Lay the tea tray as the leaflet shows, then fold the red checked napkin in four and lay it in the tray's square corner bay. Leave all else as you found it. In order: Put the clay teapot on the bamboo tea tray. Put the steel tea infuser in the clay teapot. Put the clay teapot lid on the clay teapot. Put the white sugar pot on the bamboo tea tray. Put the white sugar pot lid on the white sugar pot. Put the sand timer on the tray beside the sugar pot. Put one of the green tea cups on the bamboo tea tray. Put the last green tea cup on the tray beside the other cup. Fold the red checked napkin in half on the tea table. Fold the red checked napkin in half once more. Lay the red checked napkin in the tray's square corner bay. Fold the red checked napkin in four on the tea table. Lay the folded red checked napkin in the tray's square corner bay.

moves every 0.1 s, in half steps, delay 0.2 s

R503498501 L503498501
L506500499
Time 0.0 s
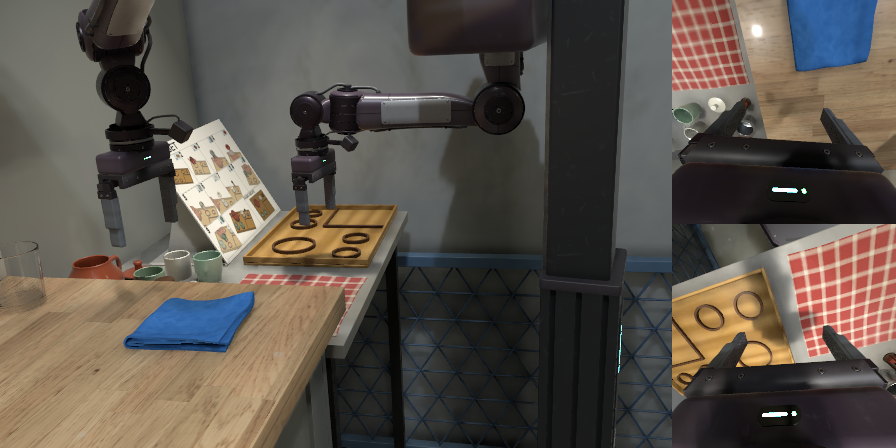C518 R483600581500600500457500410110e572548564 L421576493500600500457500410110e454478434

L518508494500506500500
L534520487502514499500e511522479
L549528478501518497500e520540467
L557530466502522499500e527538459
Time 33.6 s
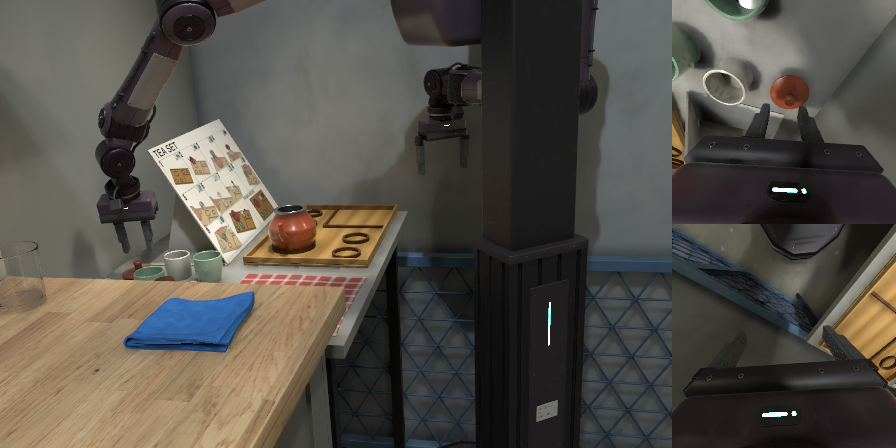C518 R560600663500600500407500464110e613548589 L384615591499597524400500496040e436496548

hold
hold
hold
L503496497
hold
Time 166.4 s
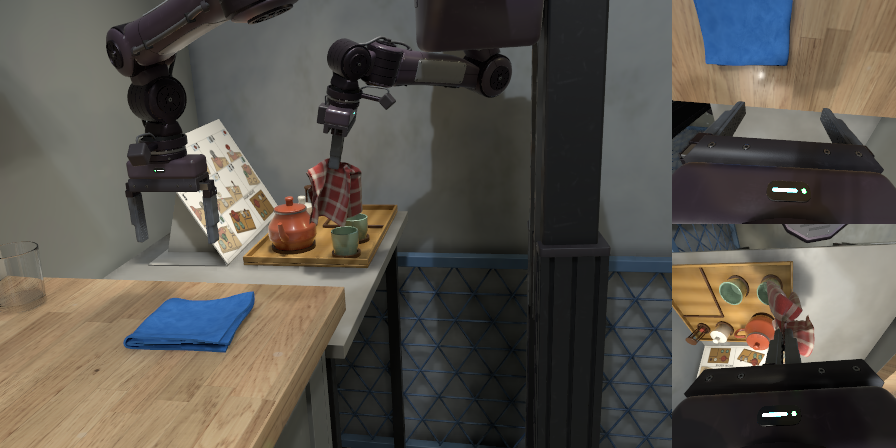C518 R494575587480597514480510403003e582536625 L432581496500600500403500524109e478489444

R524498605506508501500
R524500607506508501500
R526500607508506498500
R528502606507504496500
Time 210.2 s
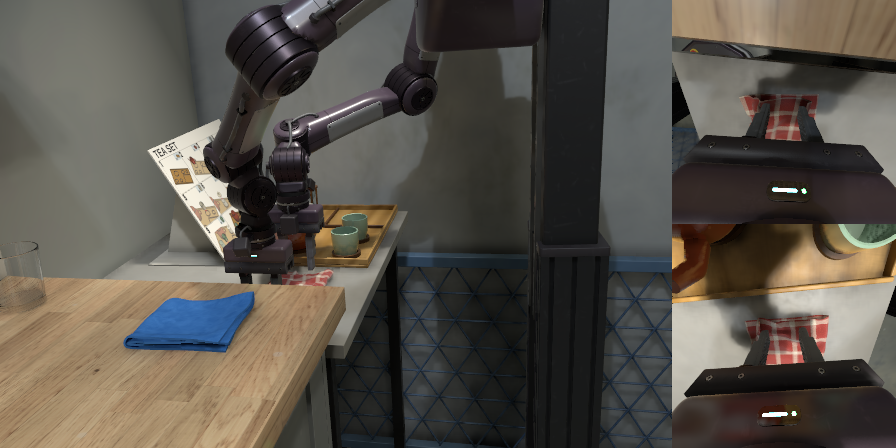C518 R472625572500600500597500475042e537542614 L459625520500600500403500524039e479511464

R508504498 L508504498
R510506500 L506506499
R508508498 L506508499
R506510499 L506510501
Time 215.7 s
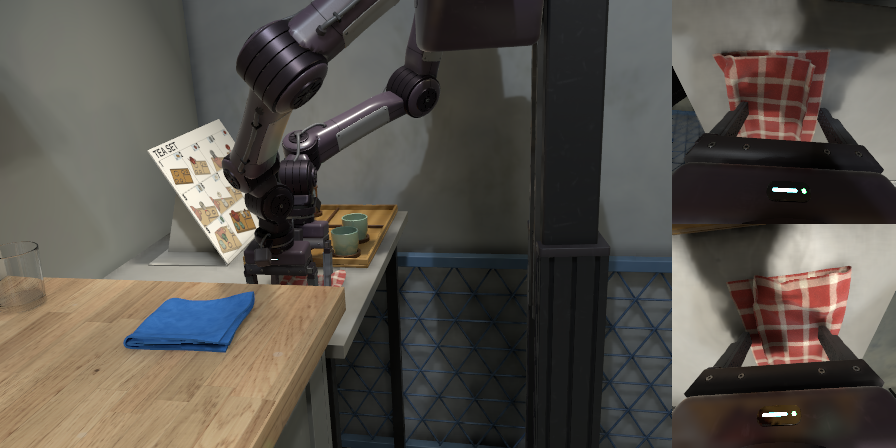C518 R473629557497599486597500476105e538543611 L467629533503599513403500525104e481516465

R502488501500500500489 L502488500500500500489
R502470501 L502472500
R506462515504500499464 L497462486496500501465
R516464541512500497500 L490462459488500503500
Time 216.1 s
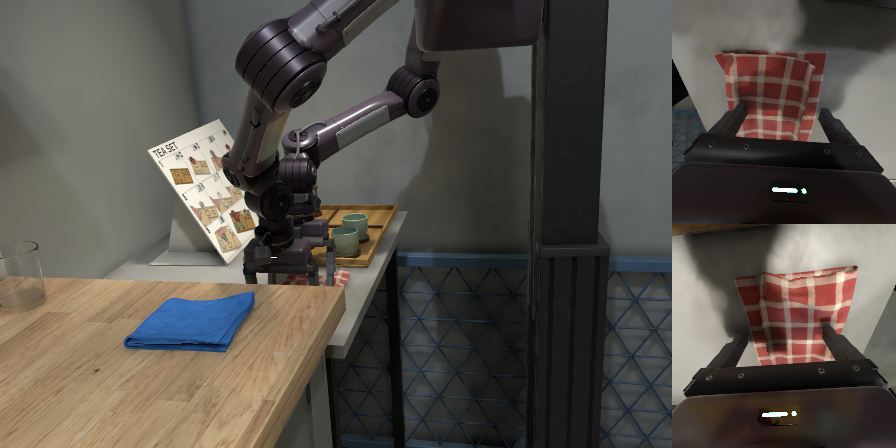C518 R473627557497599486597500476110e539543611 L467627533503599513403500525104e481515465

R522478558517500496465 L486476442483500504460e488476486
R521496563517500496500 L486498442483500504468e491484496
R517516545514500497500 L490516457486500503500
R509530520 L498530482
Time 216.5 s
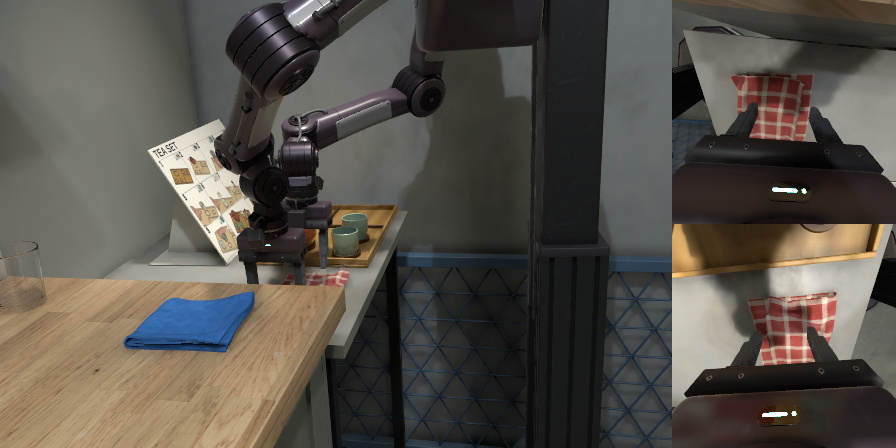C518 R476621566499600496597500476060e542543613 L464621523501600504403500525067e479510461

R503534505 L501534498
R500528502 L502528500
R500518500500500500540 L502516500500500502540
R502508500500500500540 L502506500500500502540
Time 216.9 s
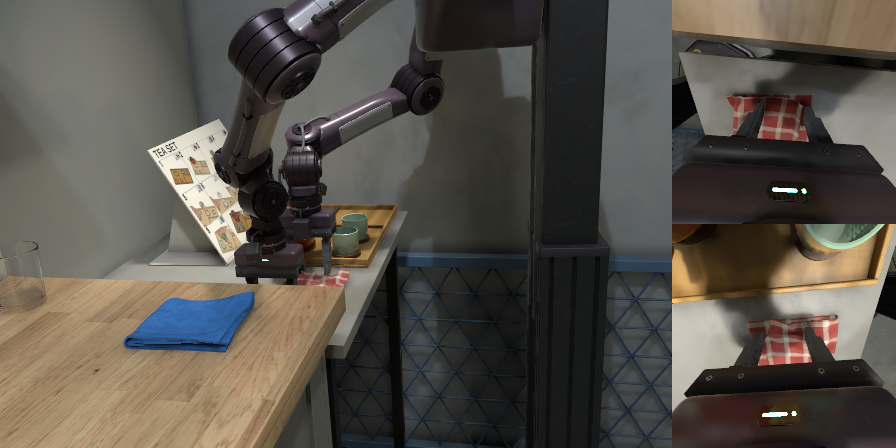C518 R477628571500600500597500476059e541542616 L463628519500600500403500525056e480512462

R504500499500500500540 L501500498500500500540
R504498499500500500540 L502498500500500500540
R502500500500500500540 L502498500500500500540
R502500500500500500540 L502500500500500500532
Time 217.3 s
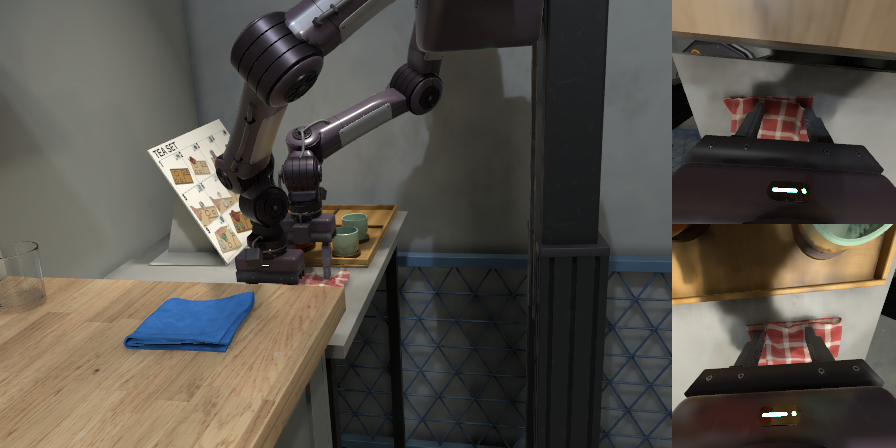C518 R477629571500600500597500476060e541542616 L463629519500600500403500525065e480513463

R502498500500500500527
hold
hold
hold
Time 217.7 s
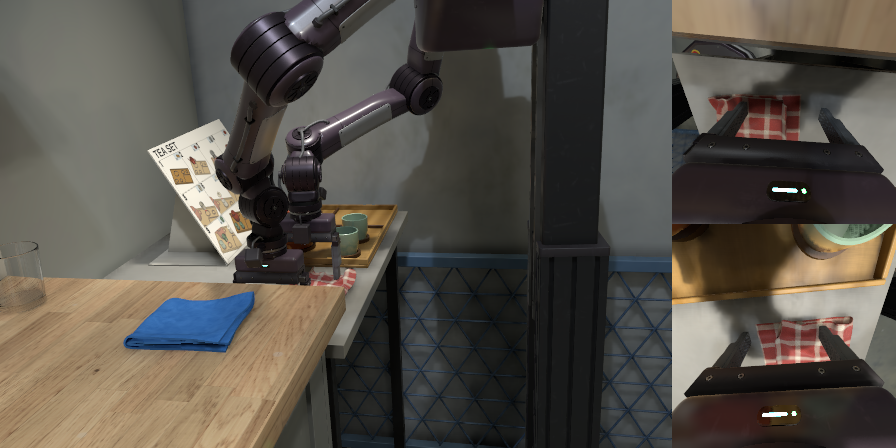C518 R477629571500600500597500476102e541542616 L463630519500600500403500525104e480513463

R502490500 L502488501
R502472500 L502470501
R502448500 L500448500
R502428500 L502430500
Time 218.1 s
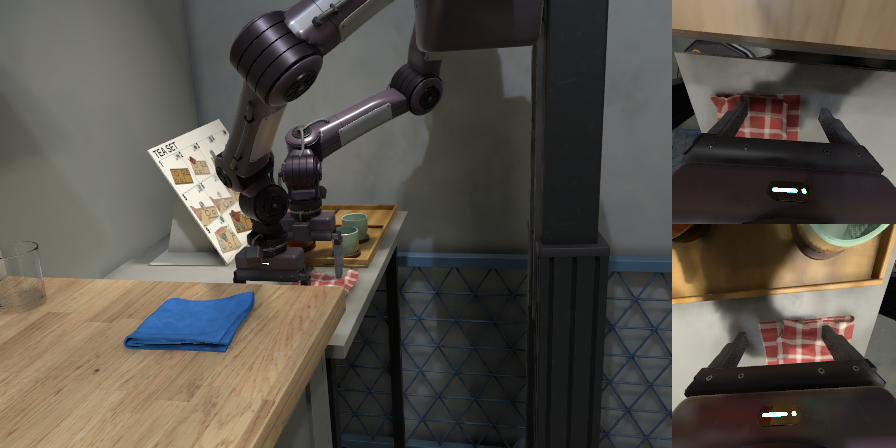C518 R477628571500600500597500476108e541542616 L463628520500600500403500525104e480513463

R502430500 L501430498
R500450500e508514455 L501450498
R500474502500500500500e511510460 L502474500
R502490501 L502490501
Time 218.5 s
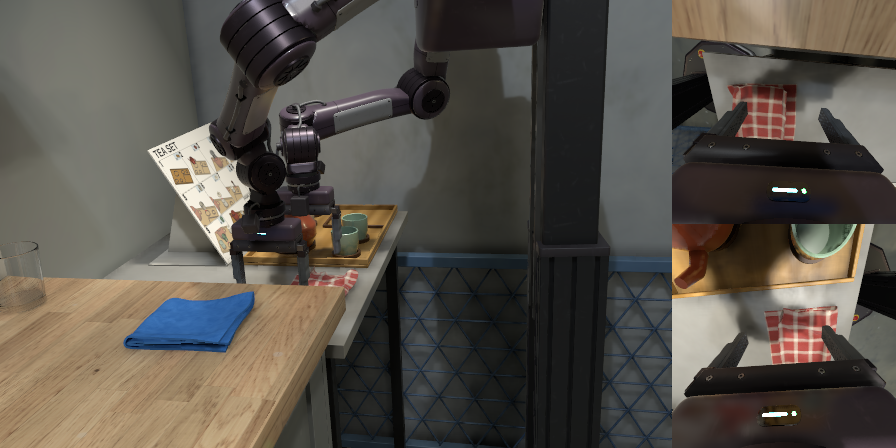C518 R477615571500600500597500476108e544544611 L463615519500600500403499525104e479507457

hold
hold
hold
hold
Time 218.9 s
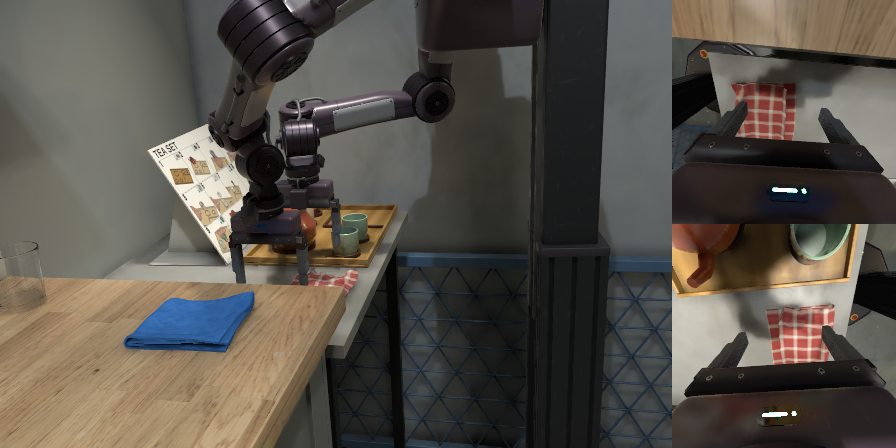C518 R477612571500600500597500476108e546546606 L463612519500600500403500525104e478506456

hold
R500500500
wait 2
R502498500
hold
R504498499500500500495 L502498500500500500495
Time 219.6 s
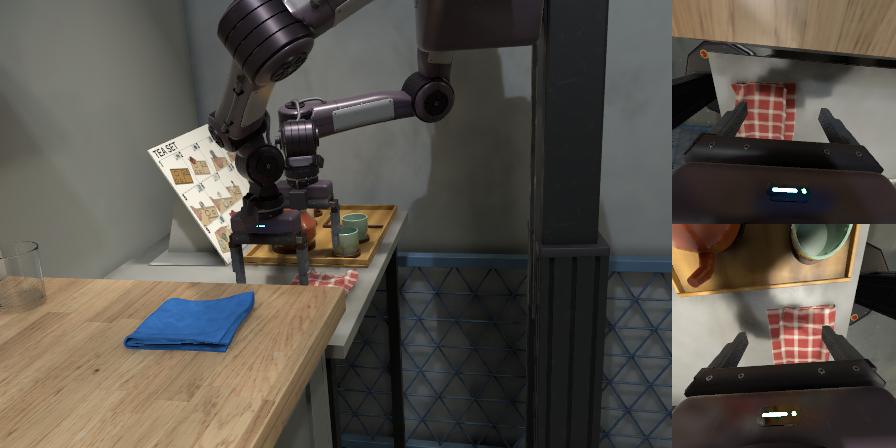C518 R477612571500600500597500476108e545546606 L463612520500600500403500525104e478506456

R507498496500506502500 L500498500500506500500
R510498489499512504484e519504493 L500498500500512500485
R516496482499522506500e533506492 L500498502500520500500e490490511
R521496476499530506484e541504500 L499498502500528500484
R522494474498534509500 L496498501500534500500
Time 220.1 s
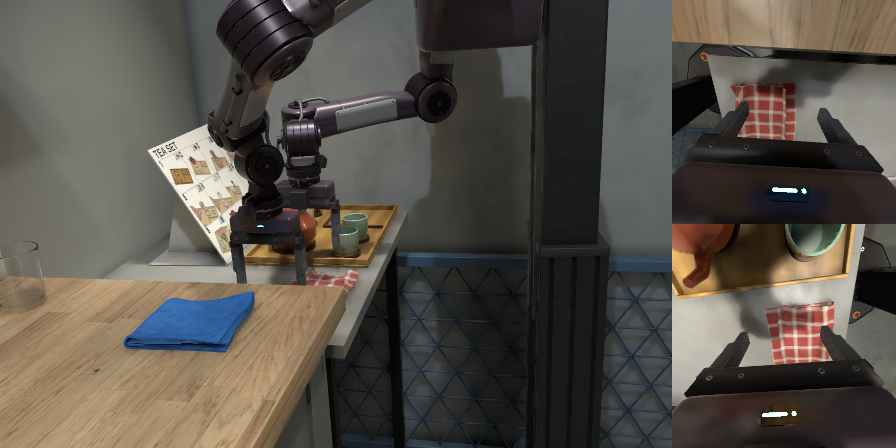C518 R478612570499600500596501471097e548546606 L463612519500600500404500529092e478505457

R524494473498536509488 L499498502500536498488
R524496473498534509500 L499498502500536498500
R522496474496534509489 L497498503501536498488
R522496474496536509500 L498500500501534498500
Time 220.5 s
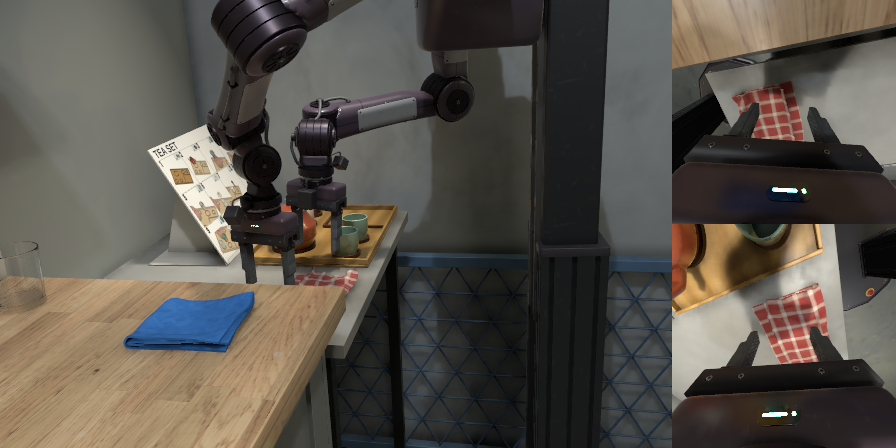C518 R483611564493600500585506448068e556546608 L462612520501600500414501552064e476503459

R522494472498536509488 L500500500500534500487
R520496471498534509500 L500500500500536500500
R518498471498534509489 L500500500500536498489
R515498470498534509500 L500500500500536498500
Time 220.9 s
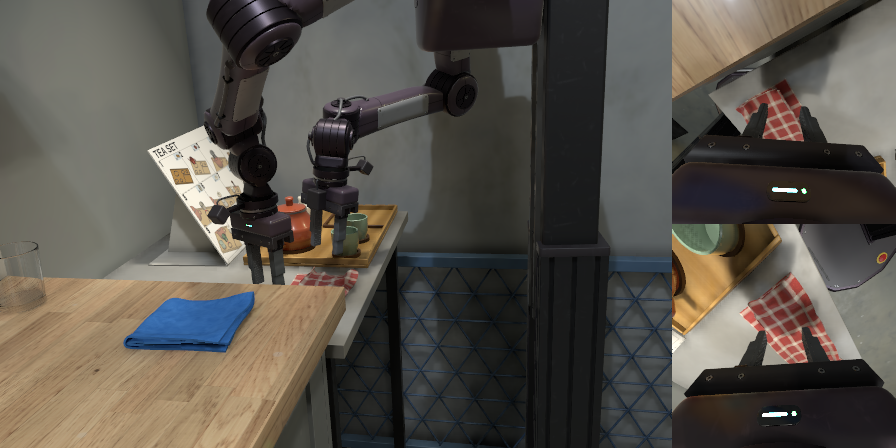C518 R487610558486599501567510427045e559544614 L462612520502600500431502573039e475501460

R513498468498534509492 L500502502501538498500
R512502464498534509500 L500504500501536498500
R509504459496534507500 L502504500501534498500
R504506450493534504500 L503504497501534498500
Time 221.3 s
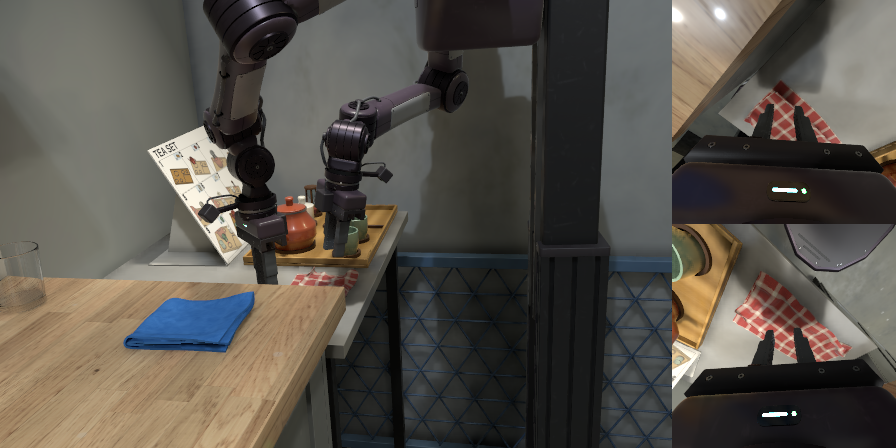C518 R490610551480598504545513411026e554543619 L461613520504600499455502589028e473499462

R502508440492536502500 L505504497501534498500
R494512434492536502500 L507508496501534496500e493492514
R487516429493534504500 L507510496501536496500e494492516
R483516428493534504500 L509510496501536496500e496496515
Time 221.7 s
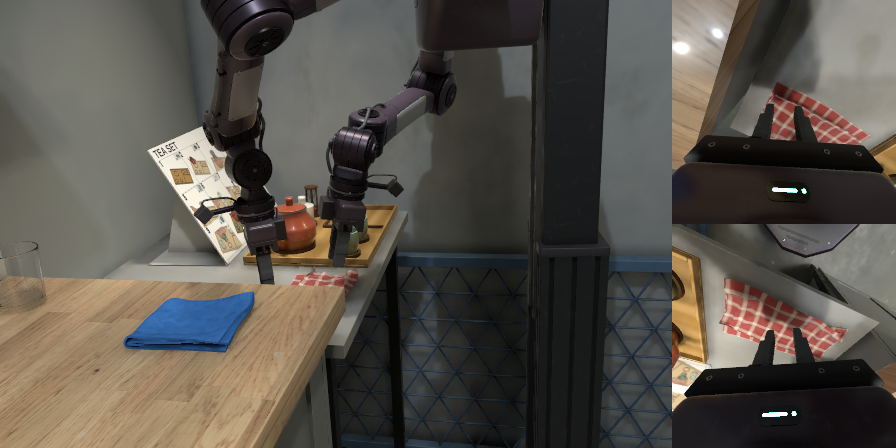C518 R491612540478597506519510402026e548544614 L462614520506600499481502598028e472498464

R483516430490534502500 L507510496501534498500e497496513
R486516435492530502500 L507508496501532498500
R487512446494526501500 L510506498501528498500
R491508463494518501500 L506504501501518498500
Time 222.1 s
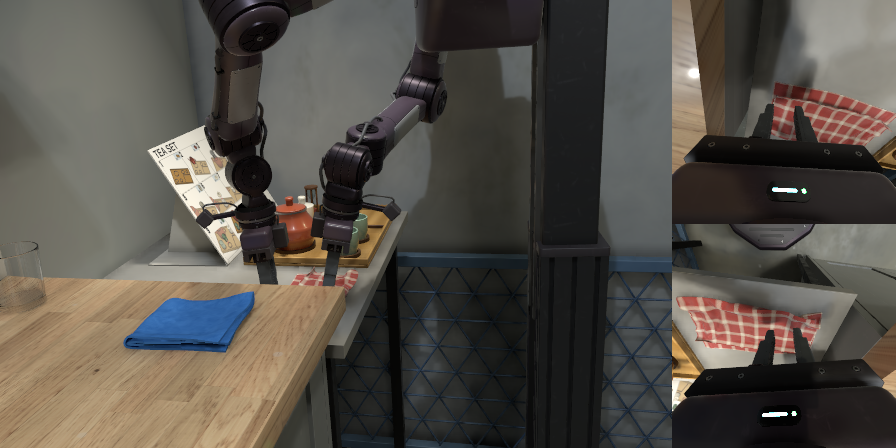C518 R487616524478597506492504400026e541546600 L463617519508600498508501600028e471497467

R497504478496512501500 L504502499500510498500
R500502492 L502500501500506500500
L502500501
hold
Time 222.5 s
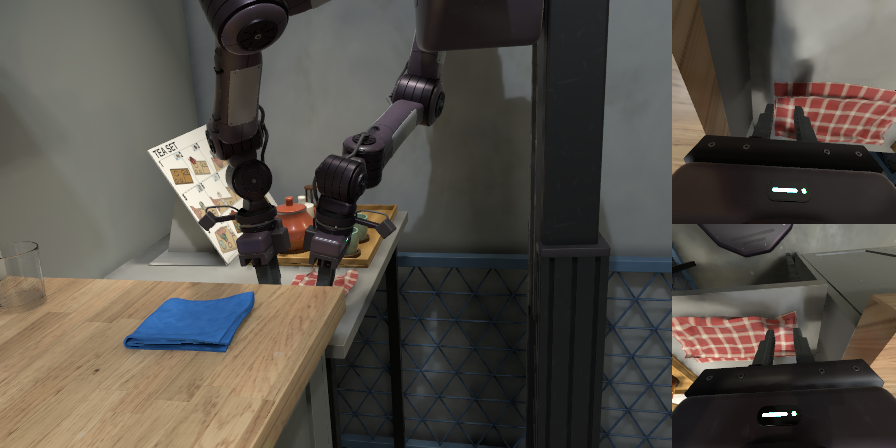C518 R485618515479597506476501403026e538545590 L464618518510599497523500597028e471497469

hold
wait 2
R503500503
L502498501
R503498503
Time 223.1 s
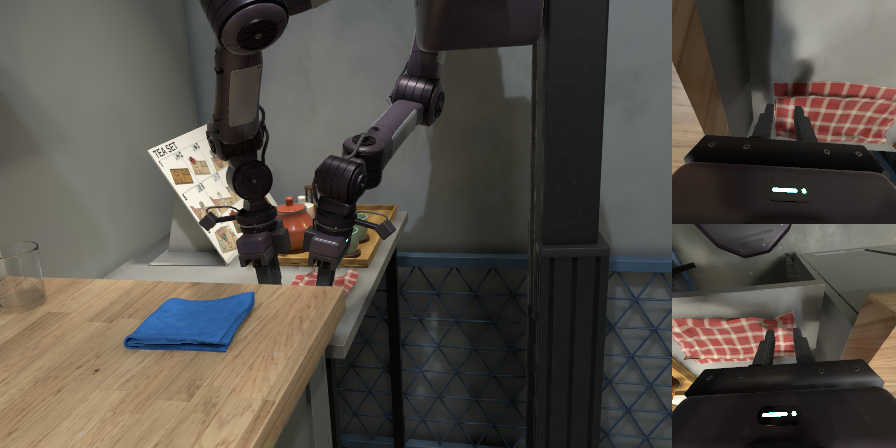C518 R485618515479597506476501403026e538545590 L464618518510599498524500597028e471497469

hold
hold
hold
R500512502499500502500 L504512501
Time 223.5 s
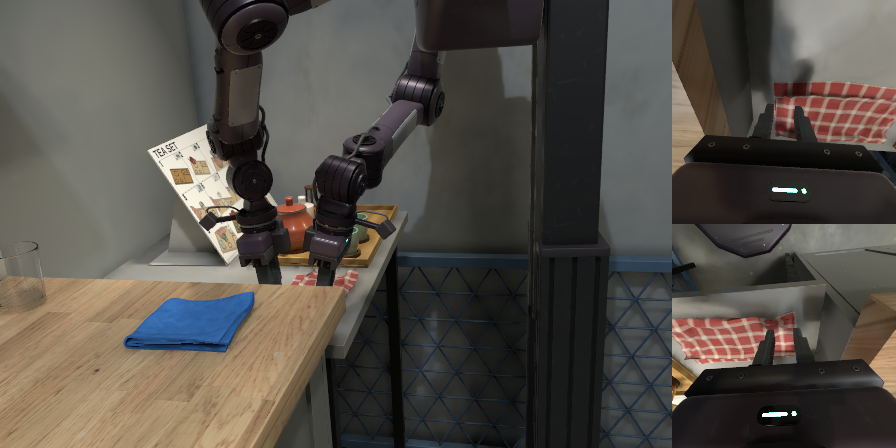C518 R485618515479597506476501403026e538545590 L464618518510599498524500597028e471497469

R500524500 L507524502
R500530500499500504500 L509530502
R500530500 L507530502500500500500
R500530502 L505530503
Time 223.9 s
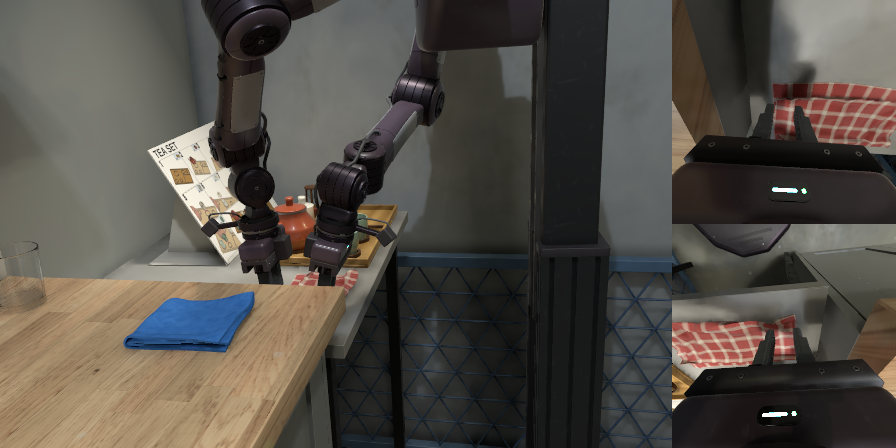C518 R485622515477597505476500403026e538545590 L464622518510599498524500597028e471499470

R500524500 L502526501
R502520500 L502520501e510524506
R502516501500500500490 L502516501500500500490e511524502
R503508505500502500490 L503510503e505516505
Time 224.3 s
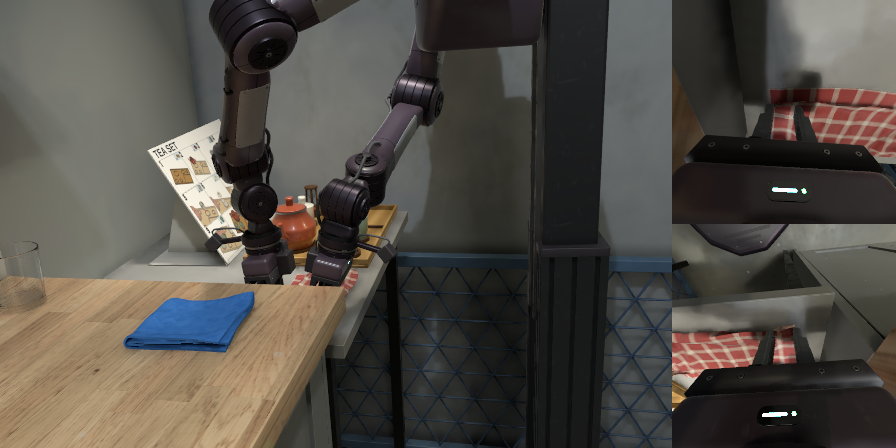C518 R484628515476597505476499403026e538545588 L465628519510599497524500597028e473503472

R505506511500500500490 L504504507500500500490
R503506514500500500490 L505504511
R504506516502500500492 L505504511498500500490
R506506517502500500495 L505504511498500500491
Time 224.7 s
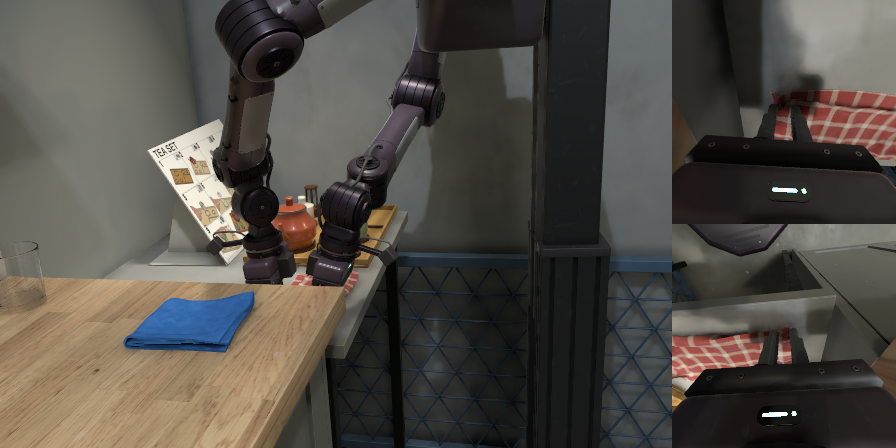C518 R485629515476597505476499403011e538545587 L465629520510599498524499597018e474506472

R506506515 L504504509500500500495
R505506511
hold
hold
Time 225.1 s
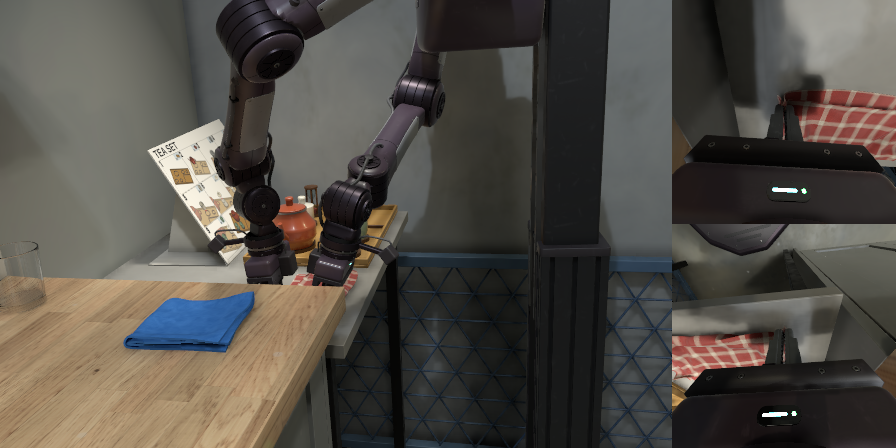C518 R485629517476597505476499403003e538545589 L466629521510599498524500597003e474506474

R505496513 L504494507
R507484521 L506482515
R508470523 L508468523
R510460526 L509460527
R511458530 L511458528
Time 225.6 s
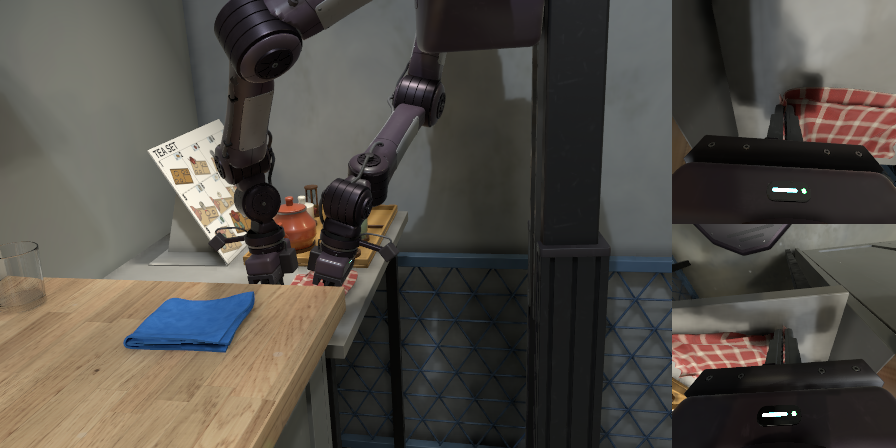C518 R485628519476597505476499403003e539546592 L466628523510599498524500597002e474506474

R509462531 L509460531
R508472523 L508470525
R506482515 L506482515
R502492508 L504492507
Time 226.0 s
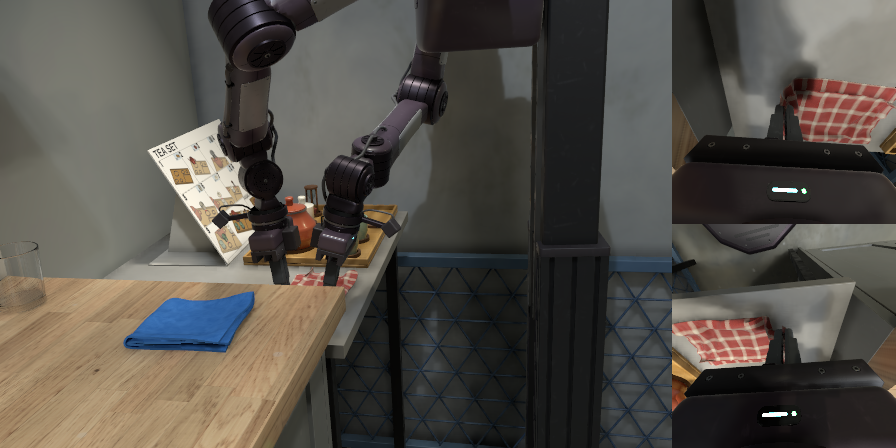C518 R487619525476597505476499403003e542546600 L468619529510599498524500597002e472502475

hold
hold
L502498500
L502498500
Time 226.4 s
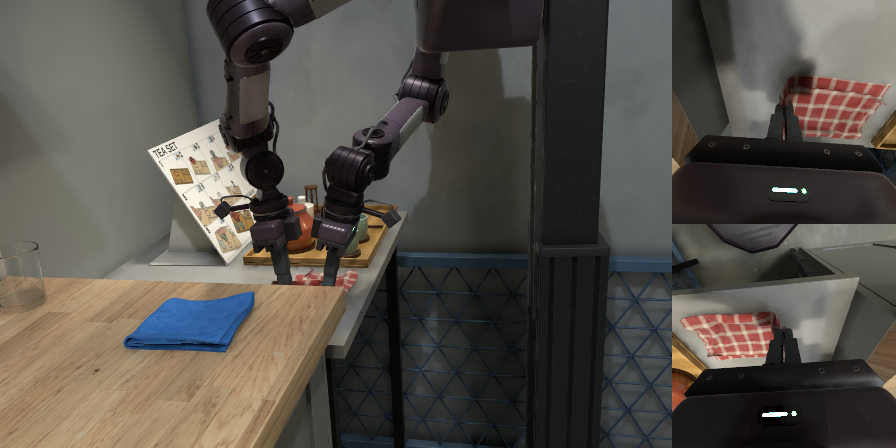C518 R487617527476597505476499403003e543546602 L468617531510599498524500597002e472501476

hold
R504494509 L504494507
R508482523 L507482521
R514470540 L512470542
R518462555500500500500 L517462562498500500500
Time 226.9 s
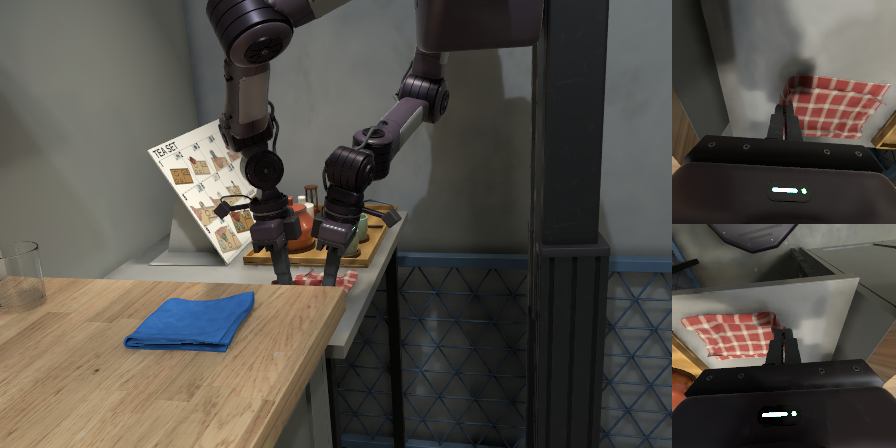C518 R487616528476597505476499403003e543546603 L468617531510599498524500597002e471501476

R519468571502500500500 L518468574500500500500
R521486579504500499500 L519488580502500500500
R521510579506500499500 L521512577504500499500
R522530573508500498500 L520530573506500499500
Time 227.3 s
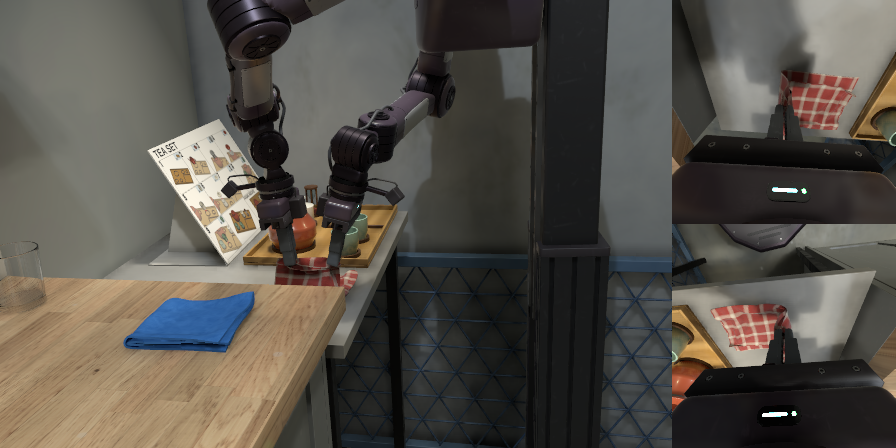C518 R491609539476597506476500403003e549544614 L471610544510599498524500597002e471500484

R519540561508502498500e516486533 L518540564506500499500
R514540550506502499500e510488524 L515540552506500501500
R512540542504500499500e508490517 L510540541506500501500
R511542536504500499500e507494513 L509542537506498501500
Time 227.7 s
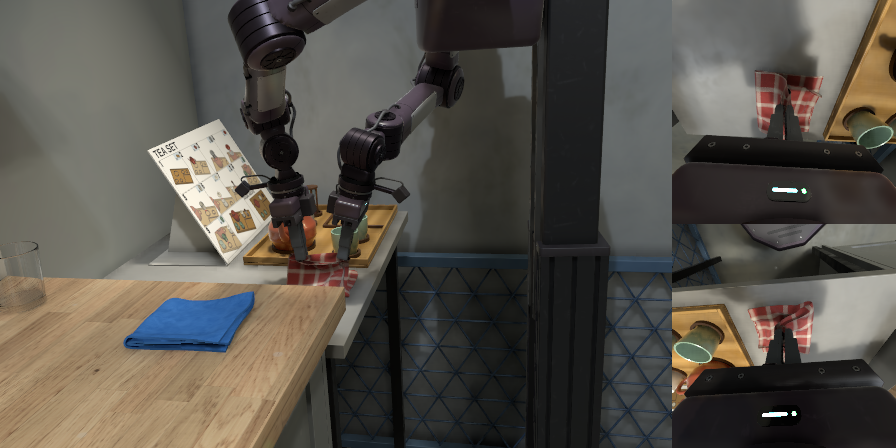C518 R495615556478597510475505403003e554541624 L475615560512599501524496597002e475506498

R511538530504502499500e504498507 L509538531
R510530522504502499500 L508528523504500499500
R505518513 L503516514
L501506504
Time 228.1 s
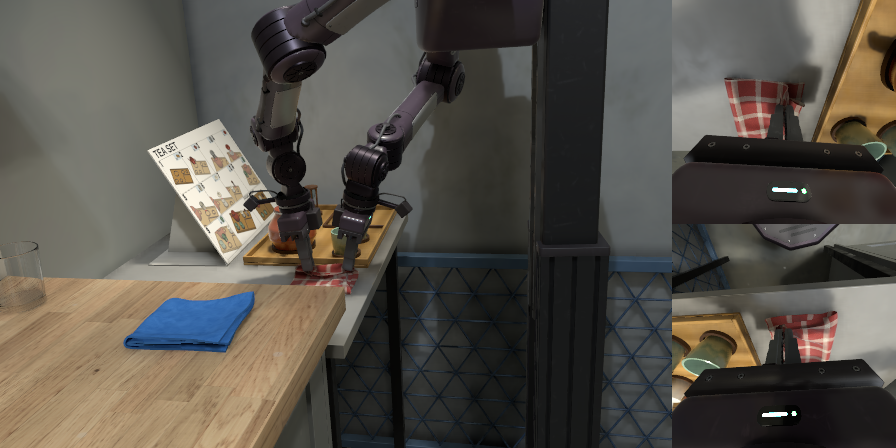C518 R497624565478597513475508404003e556539628 L477625569512599504523493597002e482511508

L501500498500500502500
hold
hold
hold
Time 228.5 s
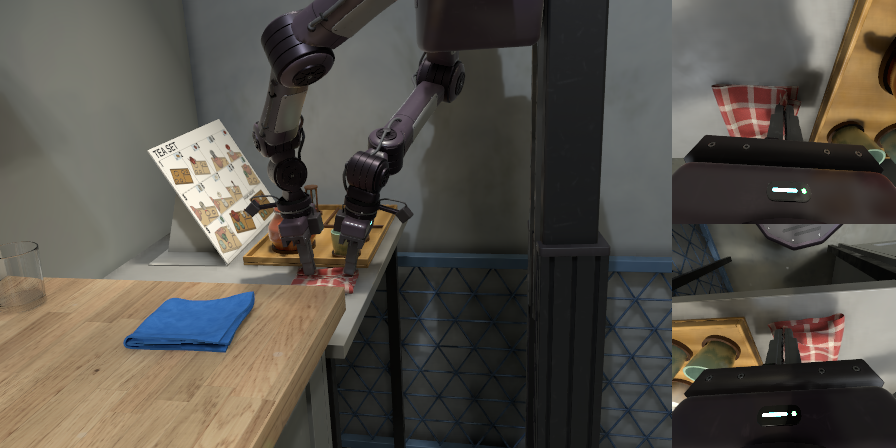C518 R497626567479597514474509404003e556539628 L477627571512599506523492597002e484513510

hold
R503500495 L501500496
hold
R501498496
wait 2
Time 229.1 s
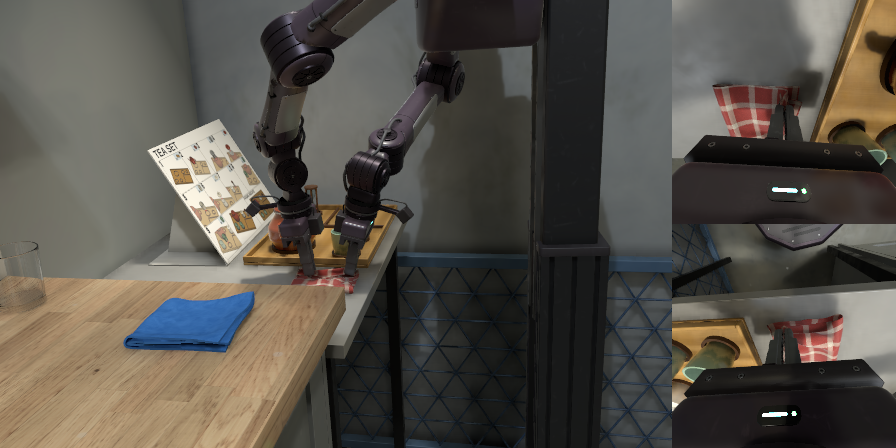C518 R497626566479597514474509404003e555539628 L477627571512599505524492597002e484513510

hold
R501500498500500500518 L501498498500500500517
hold
hold
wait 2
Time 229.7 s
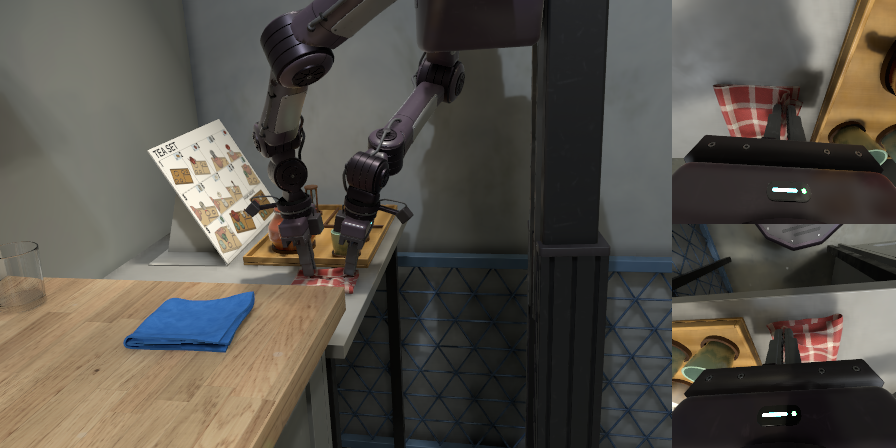C518 R497626566479597514474509404003e555539628 L477627571512599505523492597015e484513510

hold
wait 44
R502498501 L502498501500500500503
R505496513500498500500 L505496511
R508492525 L510492522502500500505
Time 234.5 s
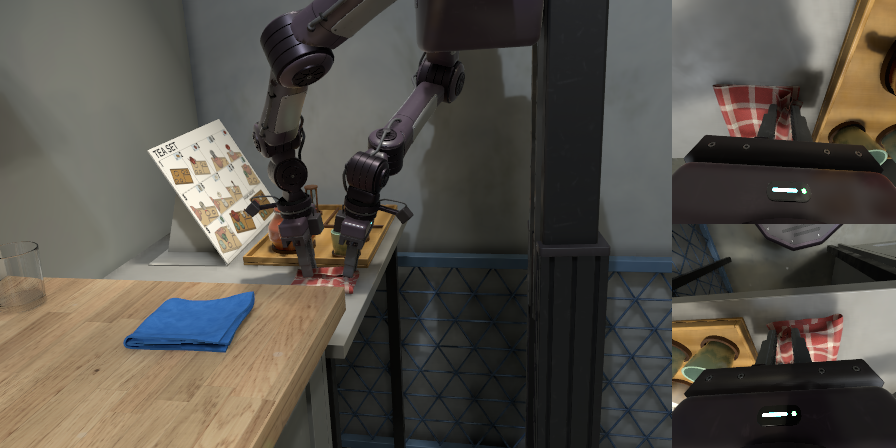C518 R497626566479597514474509404021e555539628 L477627571512599505523492597019e484513510

R510474526 L508480525
R509454518500500500503 L505462519500500500505
R505440503 L497436505
R500434490500500500504 L488418482500498502505
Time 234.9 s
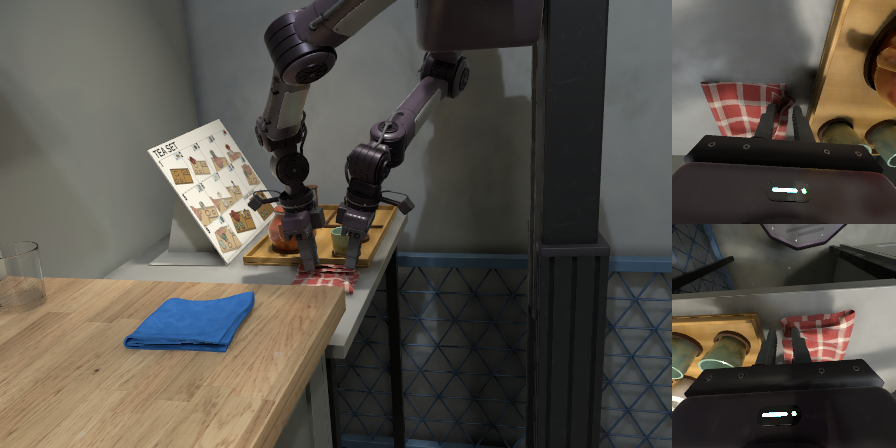C518 R499622571479597514475508403021e559537631 L478624576513599506523491597029e485512513

R496448474498500500500 L474426459499488502500
R492470465494500501500 L462444443497478503505e463466441
R489486462490498502500 L451452434497472503500e466466438
R484494461490498502500 L448454428495470503505e473472432
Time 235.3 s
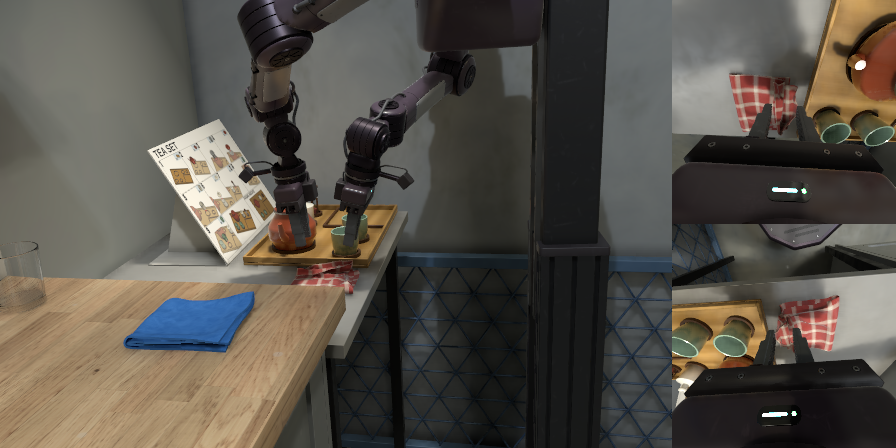C518 R498610568478597512475506403025e562536633 L474609571510599506517492598039e477505504

R478502460493500498500 L447456424495470503500e479476431
R470508460494500491504 L444456423495470503505
R465512459495500487500 L444456423497470503500
R461514460497500486505 L446456423497470503505
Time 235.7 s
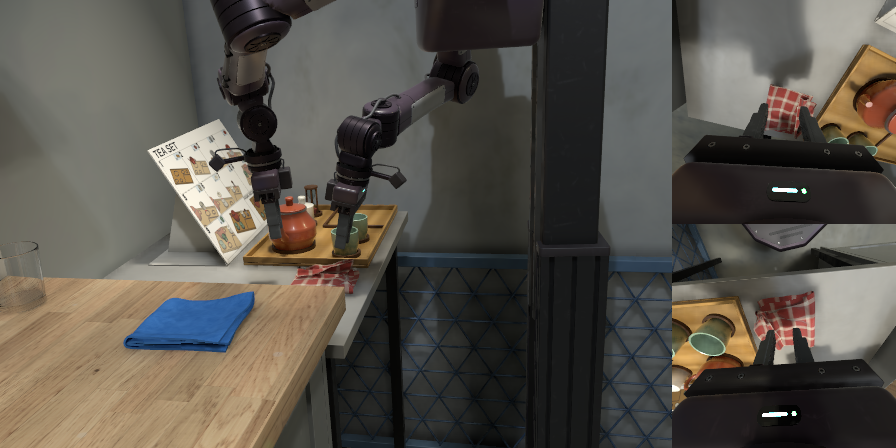C518 R493610560479598505476500403025e563540626 L462599555506600504495496600049e471498489

R459514458497500486500 L444456423495470505500
R462512462497500486500 L445458427495470505504
R470508468498500490500 L453460435495472503500
R480506478499500494500 L462466445497478503500
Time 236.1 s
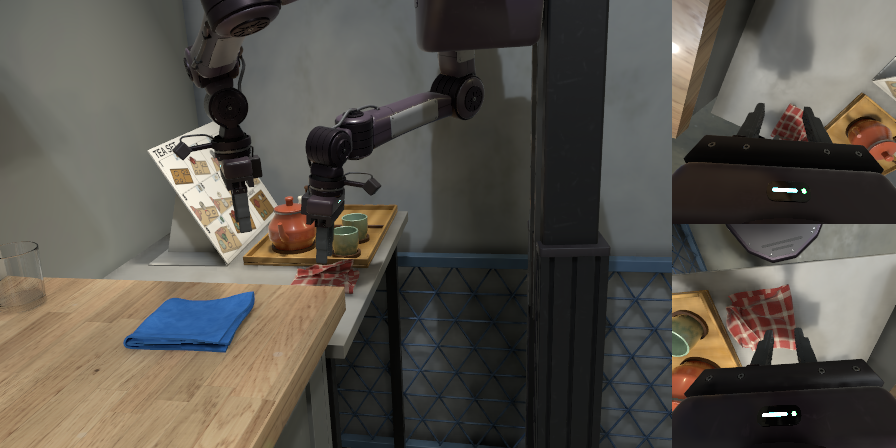C518 R484613551490600502476500403030e561546607 L449589538502600503472498596058e469492474

R490502492499500496500 L472476461497484503500
L486486477498490500500
L496492491
hold
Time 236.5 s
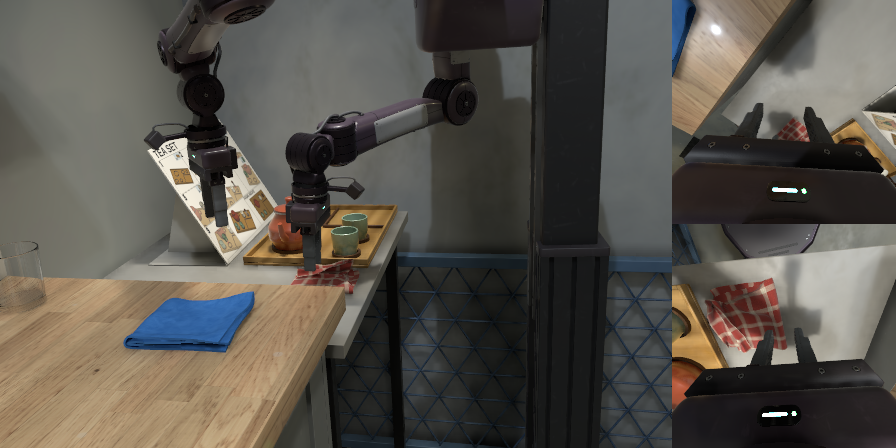C518 R480614547496600501476500403030e556548598 L441583527500600500457500590058e469488465

hold
R502500500
hold
hold
R502498501 L502498501
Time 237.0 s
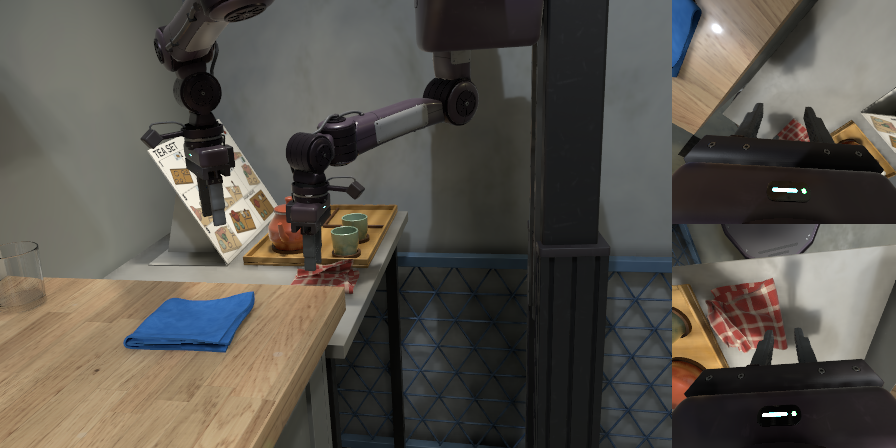C518 R480615547495600501476500403030e556548598 L440582527500600500457500590058e469488464

R503498503 L503498503
hold
hold
hold
R503510505500496498500
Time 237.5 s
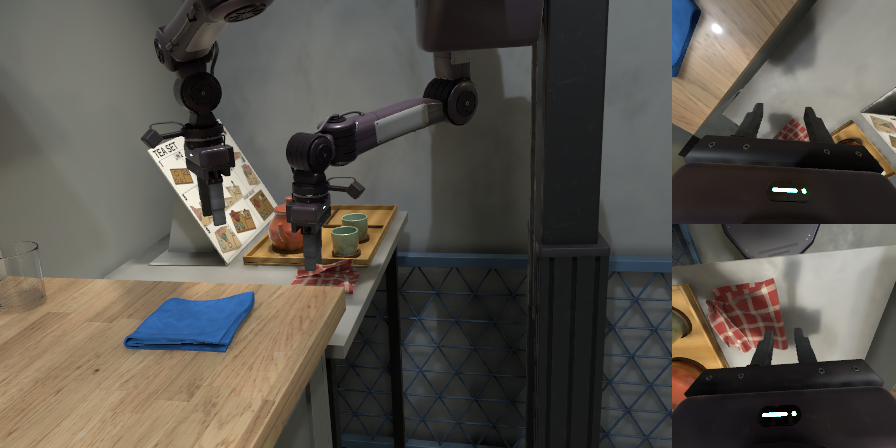C518 R480614547495600501476500403030e556548598 L440582527500600500457500590058e469488464

R507522513499492496500
R511532518499488494500
R511536518497488495500
R507534513497492497500
